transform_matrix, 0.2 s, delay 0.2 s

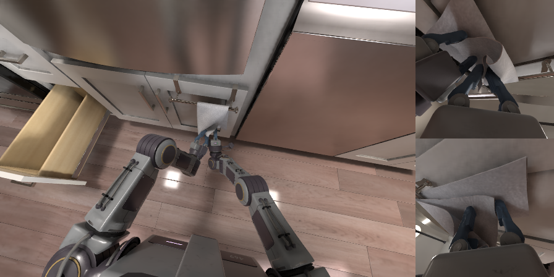R 516 30 333, 89 19 41, 40 8 -91, 34. L 467 67 358, 94 -24 26, 0 73 68, 2. Base. Camera 215 10 946, 36 7 -93, 18 -98 0
right matrix: 0.205 0.399 0.894 0.516 -0.979 0.084 0.187 0.030 -0.001 -0.913 0.408 0.333; gripper: 0.034
left matrix: 0.350 -0.003 0.937 0.467 0.640 0.731 -0.237 0.067 -0.684 0.682 0.258 0.358; gripper: 0.002
base: 0.000 0.000 0.000

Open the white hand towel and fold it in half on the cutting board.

right matrix: 0.205 0.399 0.894 0.518 -0.979 0.084 0.187 0.031 -0.001 -0.913 0.408 0.327; gripper: 0.020
left gripper: 0.005
